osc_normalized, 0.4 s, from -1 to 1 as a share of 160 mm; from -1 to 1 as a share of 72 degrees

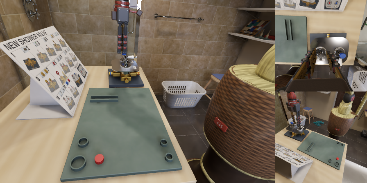R 540 -412 195, 0 -1 -100, 0 -100 1, 34. Camera 631 310 372, -23 -83 -51, -97 22 8

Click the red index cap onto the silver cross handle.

[0.148, 0.537, -0.040, -0.005, -0.002, 0.015, 0.48]
